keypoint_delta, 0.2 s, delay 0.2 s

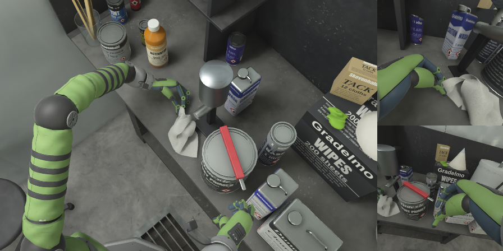R 95 881 120, -11 94 32, 86 -8 51, 35, tips 15 16 147, 24 66 144, 6 66 143. L -31 1165 555, 42 71 -57, -82 2 -58, 8, tips 14 -31 146, 24 -44 145, 7 -64 142. Camera 1182, 0 92 39, 100 0 0

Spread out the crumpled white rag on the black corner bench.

R500500500496500498504500503t500500500i500499500m500500500 L500501500504500502491501493t501483499i496511495m499506500
